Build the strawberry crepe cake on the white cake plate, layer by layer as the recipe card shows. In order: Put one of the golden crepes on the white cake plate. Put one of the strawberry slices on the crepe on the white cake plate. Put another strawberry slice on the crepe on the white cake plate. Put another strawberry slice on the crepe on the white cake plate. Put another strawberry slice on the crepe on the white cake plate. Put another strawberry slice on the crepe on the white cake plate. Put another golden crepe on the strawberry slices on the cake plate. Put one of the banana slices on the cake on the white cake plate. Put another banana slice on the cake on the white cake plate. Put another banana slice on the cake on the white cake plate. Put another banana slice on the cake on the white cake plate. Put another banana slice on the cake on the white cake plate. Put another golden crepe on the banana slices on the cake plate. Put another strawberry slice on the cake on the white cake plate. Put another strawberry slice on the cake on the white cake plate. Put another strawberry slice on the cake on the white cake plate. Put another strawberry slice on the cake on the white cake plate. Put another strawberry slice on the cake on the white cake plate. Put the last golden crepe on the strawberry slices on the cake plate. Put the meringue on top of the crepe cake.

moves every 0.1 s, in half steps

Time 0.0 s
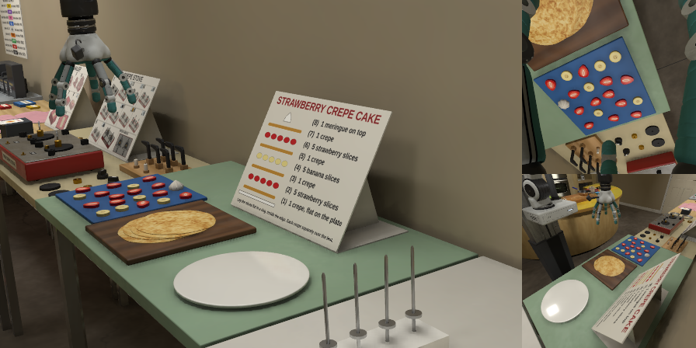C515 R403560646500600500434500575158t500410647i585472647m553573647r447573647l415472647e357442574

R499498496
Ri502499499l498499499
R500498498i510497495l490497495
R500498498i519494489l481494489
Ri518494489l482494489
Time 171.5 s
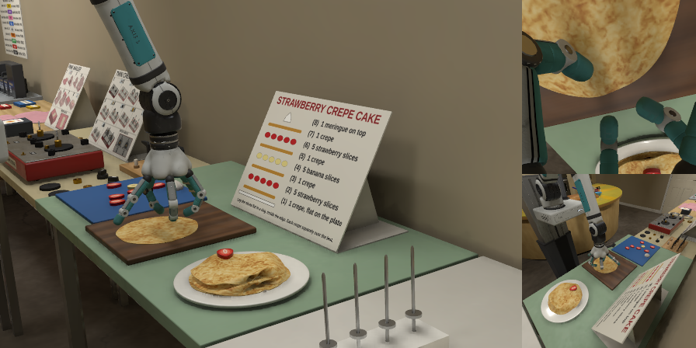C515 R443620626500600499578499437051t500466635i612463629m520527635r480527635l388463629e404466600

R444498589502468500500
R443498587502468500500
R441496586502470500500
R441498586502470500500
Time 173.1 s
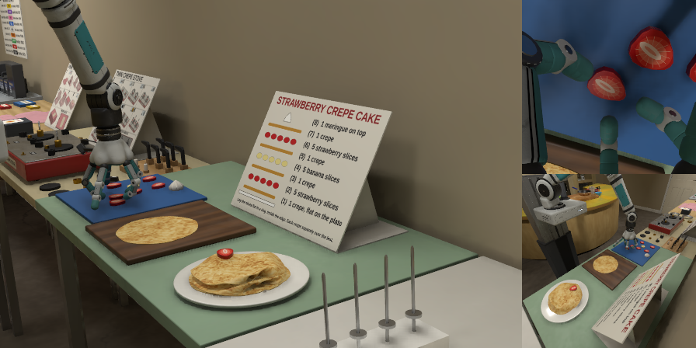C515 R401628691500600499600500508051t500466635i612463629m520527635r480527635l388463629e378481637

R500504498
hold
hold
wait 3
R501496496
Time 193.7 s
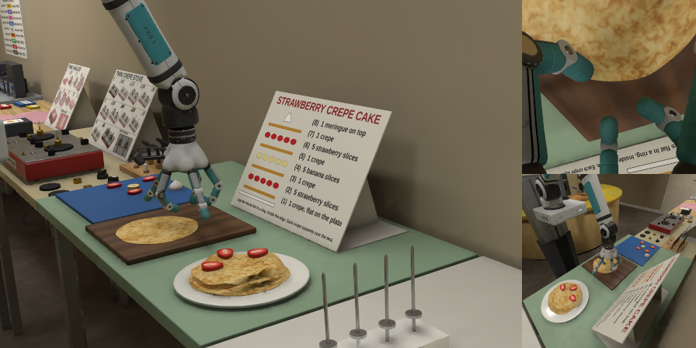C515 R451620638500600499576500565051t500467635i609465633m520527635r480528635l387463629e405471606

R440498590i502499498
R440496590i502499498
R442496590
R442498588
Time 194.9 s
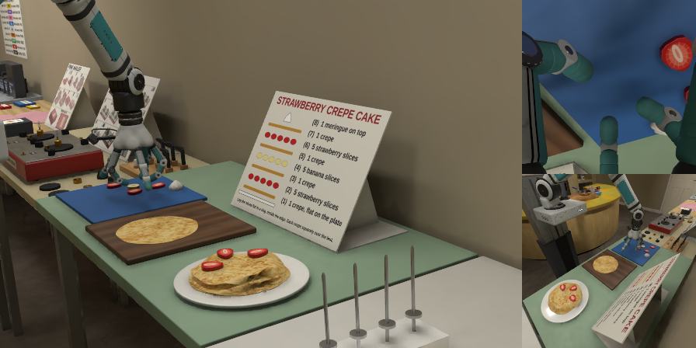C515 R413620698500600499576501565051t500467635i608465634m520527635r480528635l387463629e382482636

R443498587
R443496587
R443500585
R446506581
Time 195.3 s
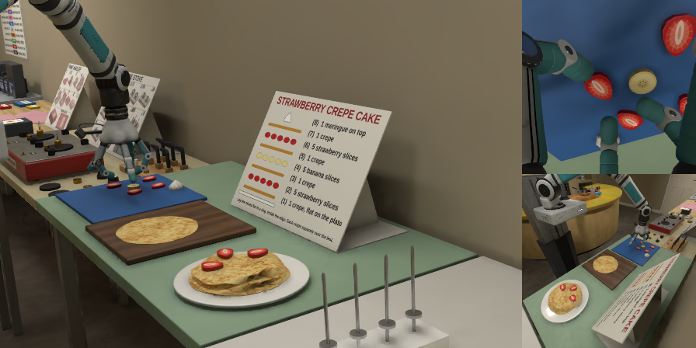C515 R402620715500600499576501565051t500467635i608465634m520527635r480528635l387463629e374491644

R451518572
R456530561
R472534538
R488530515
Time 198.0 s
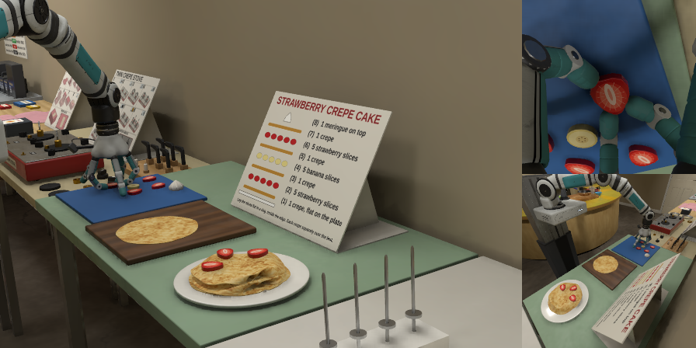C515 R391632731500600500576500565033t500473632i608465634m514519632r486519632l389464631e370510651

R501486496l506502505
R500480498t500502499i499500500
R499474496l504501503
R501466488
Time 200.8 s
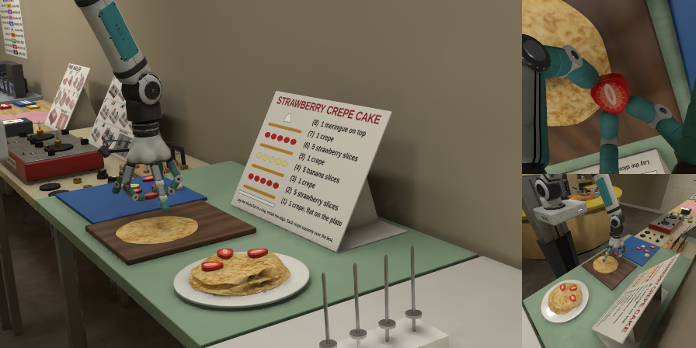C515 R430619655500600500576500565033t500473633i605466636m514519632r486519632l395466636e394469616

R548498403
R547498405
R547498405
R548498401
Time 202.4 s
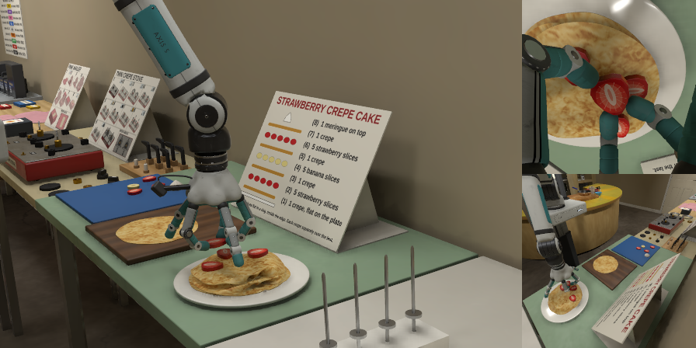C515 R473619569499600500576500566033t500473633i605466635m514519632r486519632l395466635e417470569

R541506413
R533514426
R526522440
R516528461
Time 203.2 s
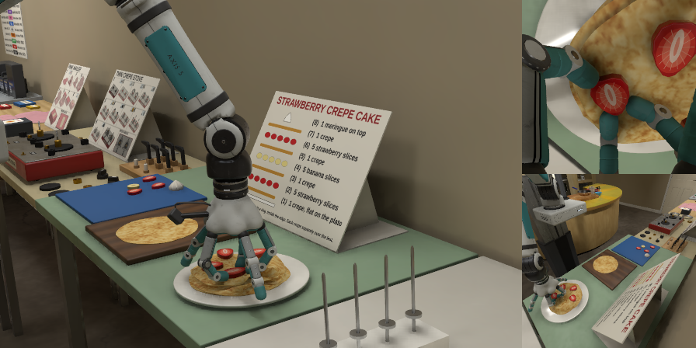C515 R481626552500600500576500565033t500473633i606466635m514519632r486519632l394466635e423480558

hold
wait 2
R498498501
R495498503
hold
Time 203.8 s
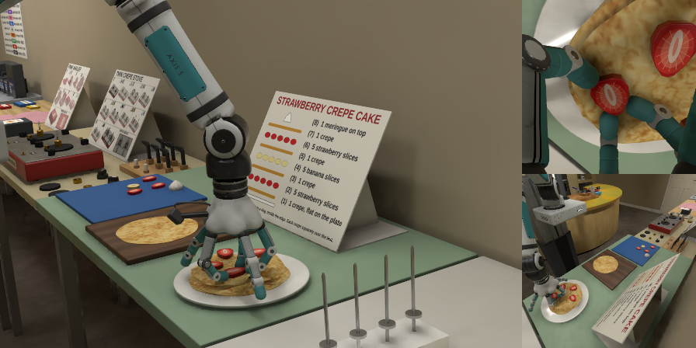C515 R481626553500600500576500565033t500473633i606466635m514519632r486519632l394466635e423480559

hold
hold
R498500500m499500500r500500501
Rt500498501i503499497m502503502r498503502l497499497
R498496500t500495501i506498495m505507502r495507502l494498495
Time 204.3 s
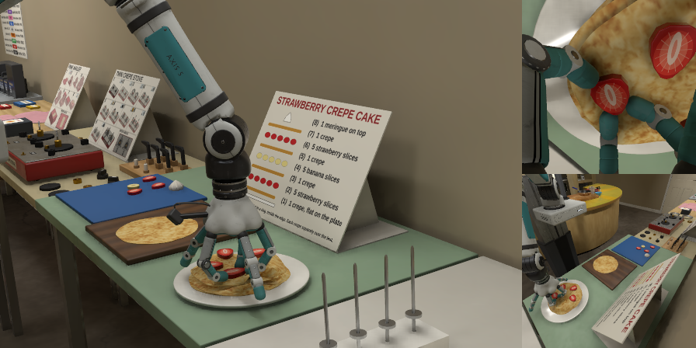C515 R481626553500600500576500565035t500473633i606466635m514520633r485520633l394466635e423480559

R498492501t500494501i507498494m506508502r495508502l493498494
R494482507
R491472518500502500500i502499498r498503501l498499498
R478470546500504500500
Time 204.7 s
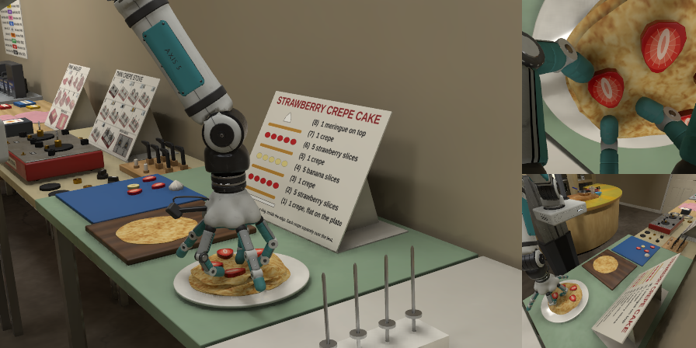C515 R480623554500600500576500565050t500467634i613464629m520527635r481527635l387464629e422477560

R462476575500504500500
R454484591500504500500
R452490597502504500500
R452496599502504500500
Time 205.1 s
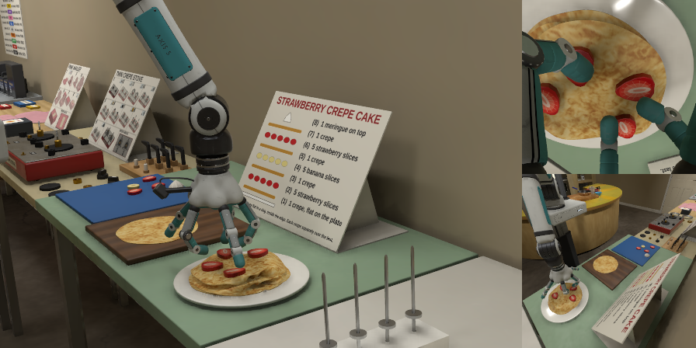C515 R472620573500600500578500562051t500467634i613463629m520528635r480527635l387463629e417471570

R452498599500504500500
R454498598500506500500
R452500597
R452500597502504500500
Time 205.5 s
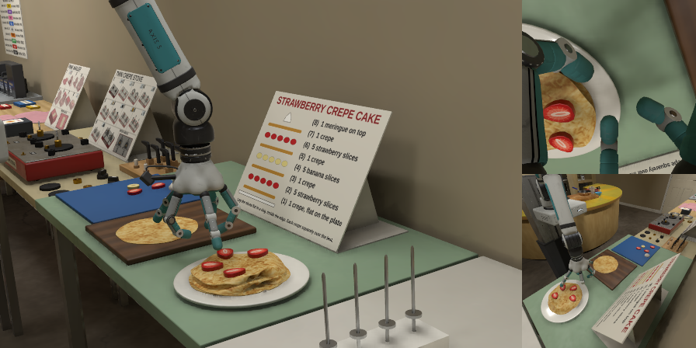C515 R462620595500600499580501560051t500467634i613463629m520528635r480527635l387463629e413468583

R452498599502504500500
R454496598502504500500
R455498596502504500500
R455500596502504500500
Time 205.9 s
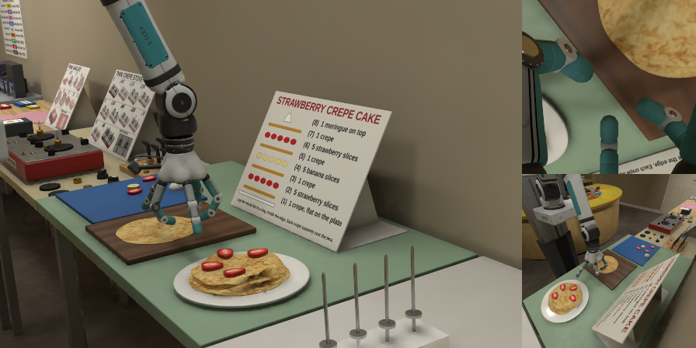C515 R452620616500600499582500557051t500467634i613463629m520528635r480527635l387463629e408467595

R454500598502504500500
R456498598502506500500
R456496598
R454496598502504500500
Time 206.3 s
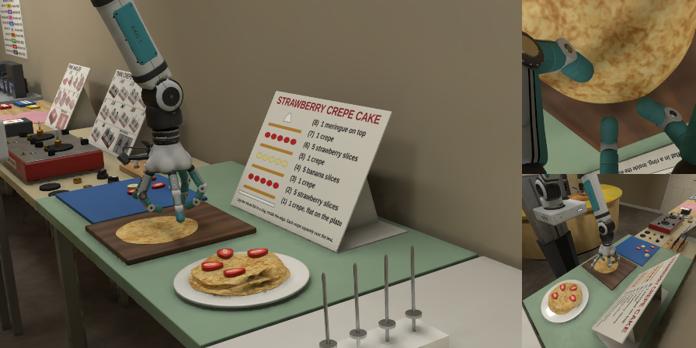C515 R443619638500600500584500554051t500467634i613463629m520528635r480527635l387463629e402468607

R455498596502504500500
R455500596502504500500
R455500596502504500500
R455498596500504500500
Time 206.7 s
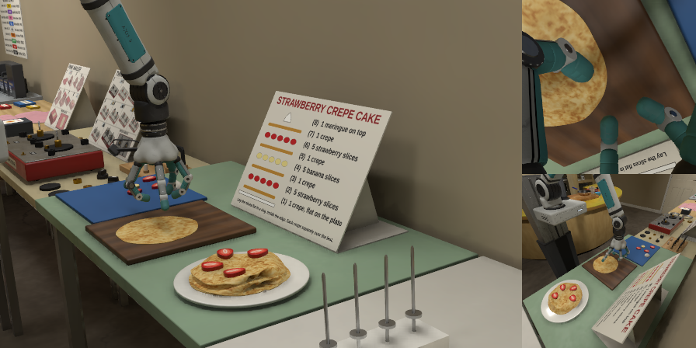C515 R433620660500600500586500551051t500467634i613463629m520528635r480527635l387463629e395472618

R457498594500506500500
R455498594
R455498596502504500500
R456496598502504500500
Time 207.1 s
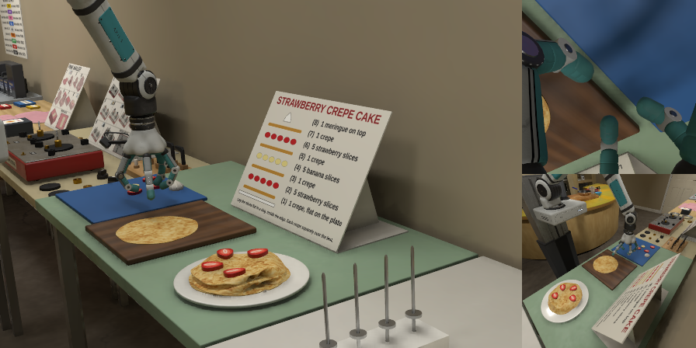C515 R424620679500600499587500548051t500467634i613463629m520528635r480527635l387463629e388477628

R457498596502504500500
R455500594502504500500
R454504590502504500500
R459518580502504500500
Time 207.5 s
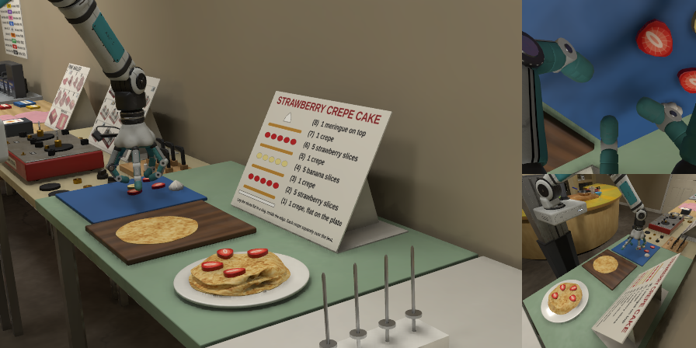C515 R413620703500600499589500545051t500467634i613463629m520528635r480527635l387463629e382485637

R466530568
R479534542502502500500
R491530518
R499518504
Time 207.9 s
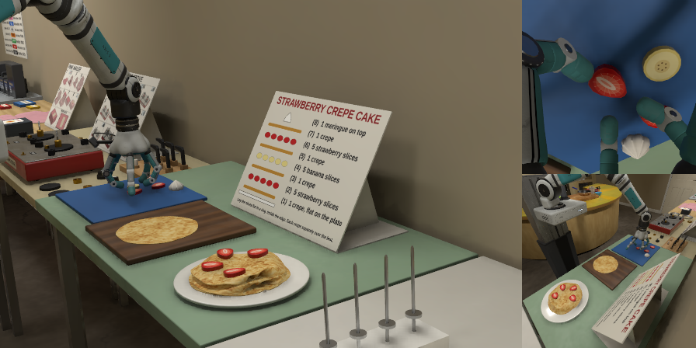C515 R408627713500600499590500543051t500467634i613463629m520528635r480527635l387463629e380496643

hold
hold
hold
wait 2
R501496494
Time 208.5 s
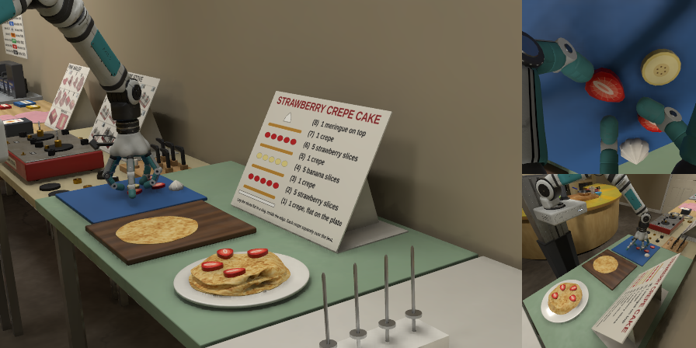C515 R408628713500600500590500544051t500467634i613463629m520528635r480527635l387463629e380496644

hold
hold
hold
R499516496t500504499m498497498r502497498
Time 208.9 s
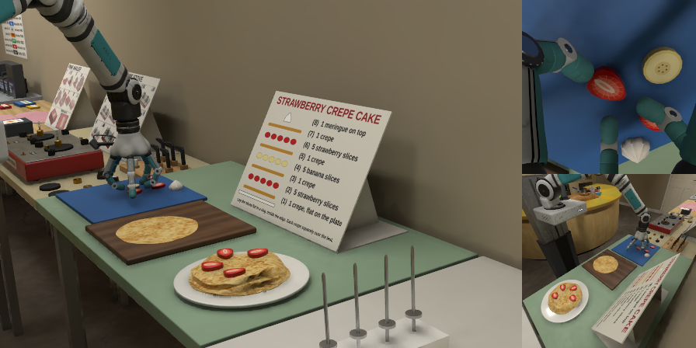C515 R409628713500600500590500544051t500467634i613463629m520528635r480527635l387463629e380496643

R500530494t500506499m497496498r503496498
R499524496t500505499m497496498
Rm498497499r502497499
Rm497496500r503496500
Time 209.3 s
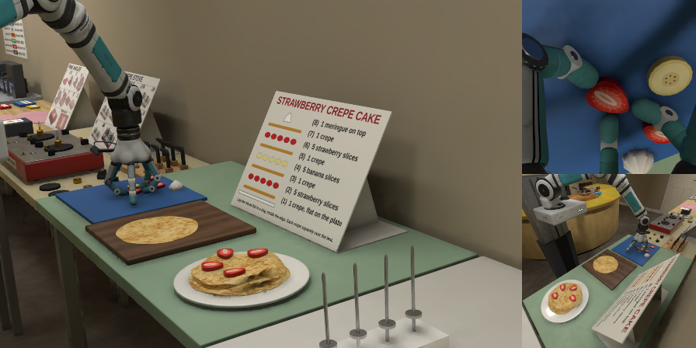C515 R409632713500600500590500544041t500472632i613463629m517523632r483523632l387463629e380499644

R499500496m497496500r503496500
Rt500502500m497496500r503496500
Rt500505500m497496500r503496500
Rm497496500r503496500
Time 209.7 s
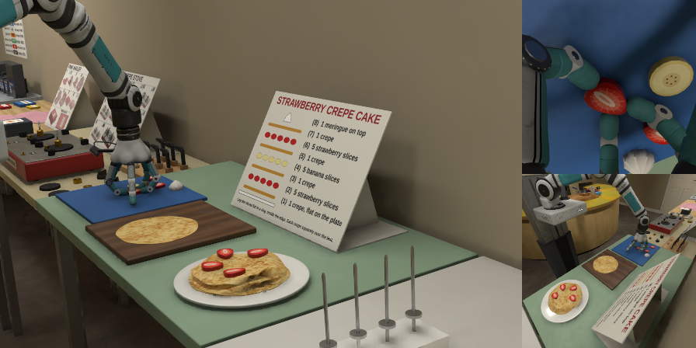C515 R409632713500600500590500544033t500474632i613463629m514519632r486519632l387463629e380499644

Rt500500499m500499500r500499500
Rt500500499i496501503m499499499r501499499l504501504
Ri495502504m499499498l505502505
R499494496i495502504l506502505
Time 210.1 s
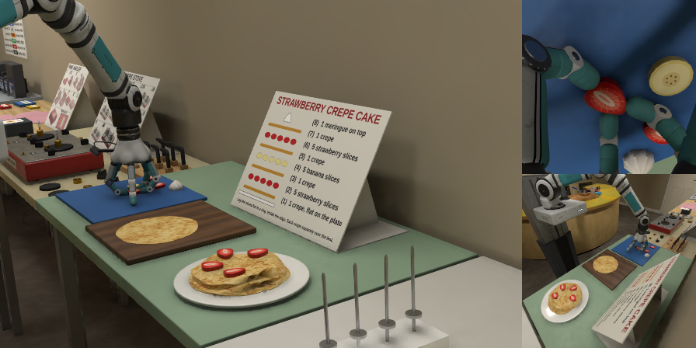C515 R409632713500600500590500544032t500474632i609465632m514519632r487519632l391464632e380499644

R499488496l503501503
R500482498i498501502l503501502
R501476496i498501502l503501503
R504466491
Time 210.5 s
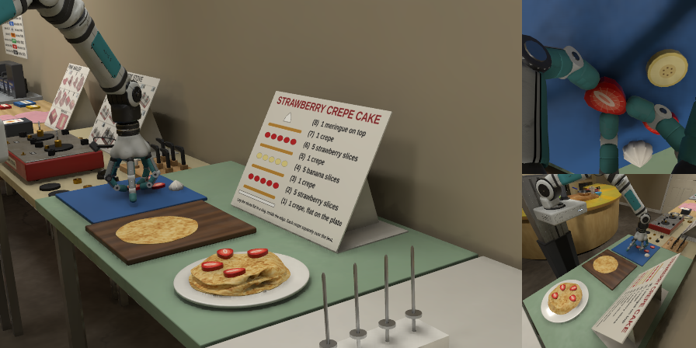C515 R409629712500600500590500544032t500474632i606466634m514519632r487519632l395466636e380496644

R506456483i497501503l503501502
R509464482i496501503m499500500l500500499
R508476485
Rl501501501
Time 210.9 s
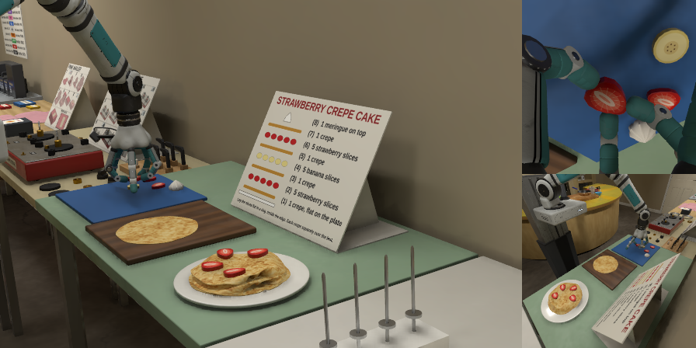C515 R410622710500600500590500544033t500474632i602467638m514519632r487519632l396466636e380490641

R499496496
Rm500499499l503501502
hold
R501496496
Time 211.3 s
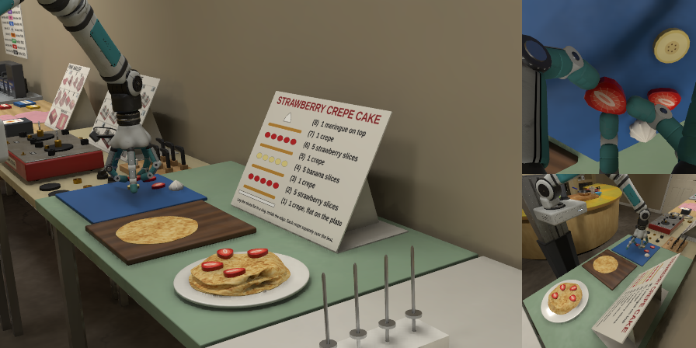C515 R410622709500600500590500544033t500474632i602467638m514519632r487519632l399467638e380490641

R505488489500502500500m499500500l499499500
R512480476500504500500i501500500r500500499l498499499
R527480449500506500500i501499499
R542486424500510500500i501499499l499500499
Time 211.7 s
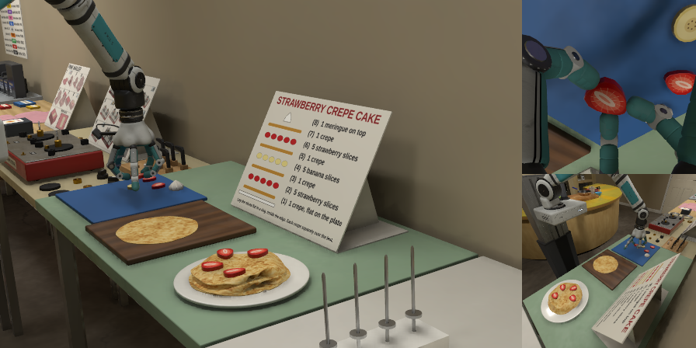C515 R415619702500600500592500540033t500474632i603467637m514519632r486519632l397467638e382485638

R550492410500512500500i501499499m499499500r501499500
R551496406500512500500
R551498406500510500500i502500499l499500499
R551498406500510500500
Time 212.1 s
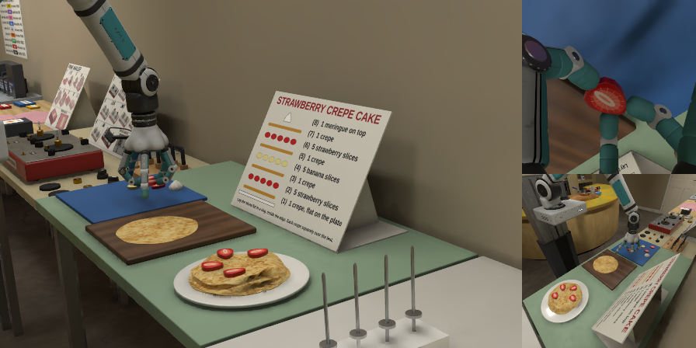C515 R424619685500600500594500533033t500474632i604466636m514519633r486519633l396466637e389478629

R551498406498512500500r501499499l499499499
R551498404498512500500
R551498404500512500500
R551498406500510500500
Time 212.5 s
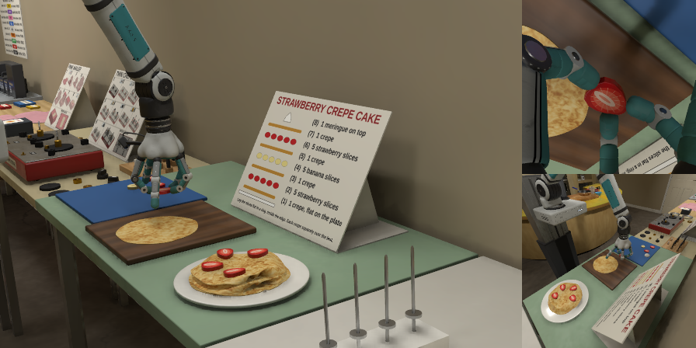C515 R437619662500600501597500524033t500474632i605466636m514519633r486519632l396466636e396473619

R551500406498510500500
R551500404498512500500
R551498404500512500500
R551496406500510500500
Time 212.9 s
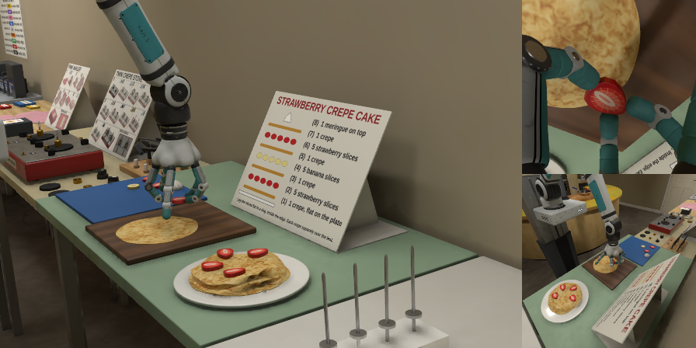C515 R448619641499600501599501516033t500474632i605466636m514519633r486519632l396466636e403471609

R551498406498510500500
R553498404498512500500
R553498404500512500500
R553498406500512498500
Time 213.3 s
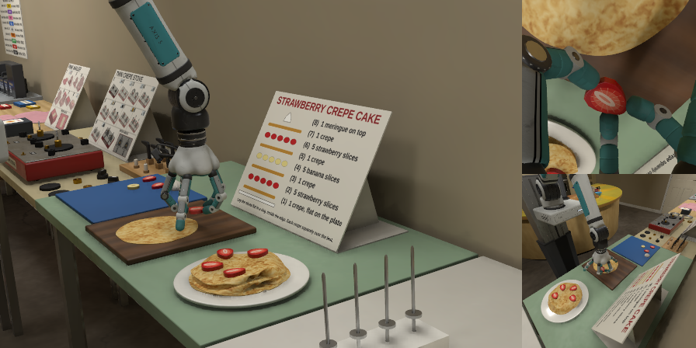C515 R460619621499600501600501507033t500474632i605466636m514519633r486519632l396466636e410470598

R551500406499512498500
R551498406498510500500
R551498406498510500500
R549500405498512500500
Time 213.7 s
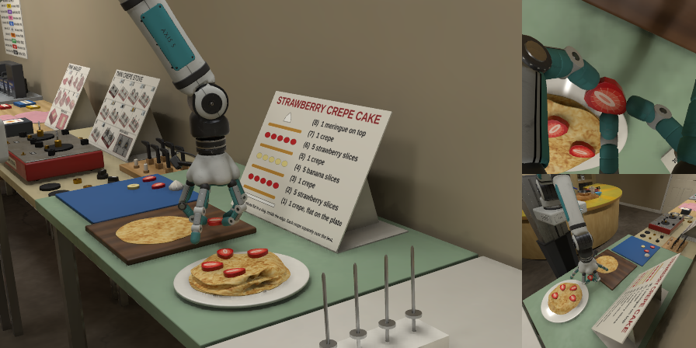C515 R471619601500600500600500499033t500474632i605466636m514519633r486519632l396466636e415472586

R549500405500512500500
R550498408500512500500
R552498408498510500500
R552498408499510498500
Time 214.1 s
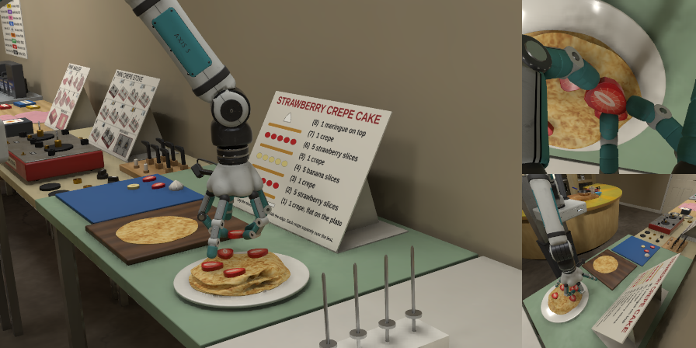C515 R483619580499600500600501491033t500474632i605466636m514519633r486519632l396466636e420475575

R547500411499510498500
R542504416500510500500
R537514429500508500500
R529522441498508500500
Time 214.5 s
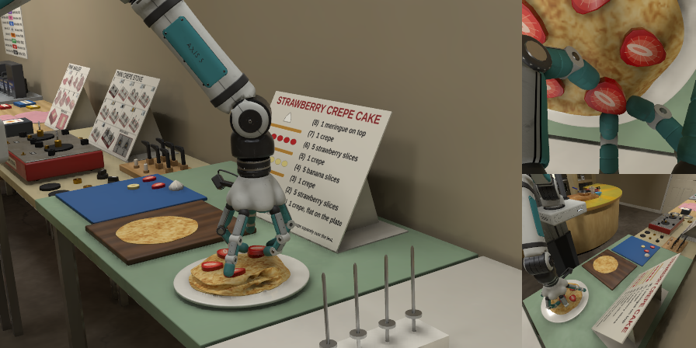C515 R491621565499600501599501484033t500474632i605466636m514519633r486519632l396466636e424481565

R518526461
R509526480
R501516494
hold
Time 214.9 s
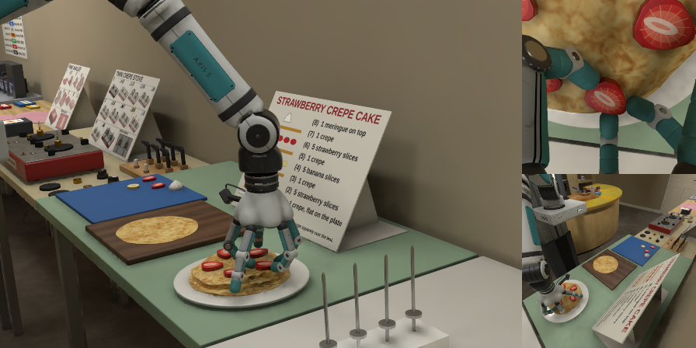C515 R494626559499600500598501483033t500474632i605466636m514519633r486519632l396466636e427487562

R498496501500500498500
hold
hold
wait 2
R496498501
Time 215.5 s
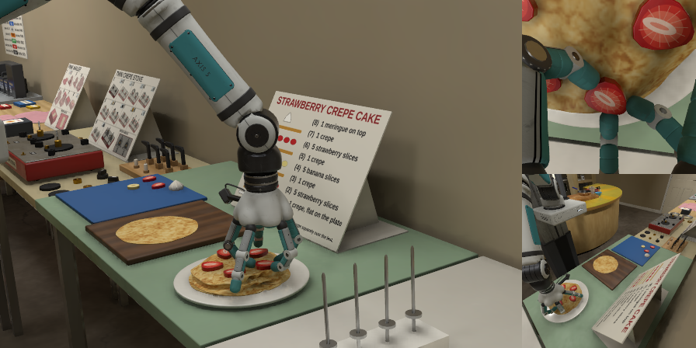C515 R494626559500600500598500483033t500474632i605466636m514519633r486519632l396466636e427486562

R495498503
hold
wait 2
R498500500i501499499l498500499
Rt500498500i504499497m502502500r498503500l496499497
